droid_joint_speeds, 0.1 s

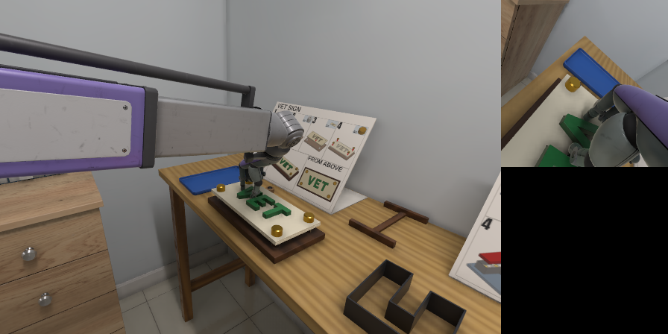R joints -8 80 205 38 -74 -87, 718 204 65, 2 1 -100, 8 100 1, 14, tips 16 30 121, 16 85 123, 7 33 75, -8 29 69, -18 30 61. Torso joints 701. Base. Camera 306 -305 391, 59 73 -36, 78 -62 2

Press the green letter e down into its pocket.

[0.00, 0.00, 0.000, 0.00, 0.00, 0.00, 0.75, -0.003, -0.025, 0.000, 0.000, 0.000, 0.000, -0.005, 0.004, 0.018, -0.004, 0.007, 0.031, -0.002, 0.009, 0.030, 0.000, 0.000, 0.000, 0.00]
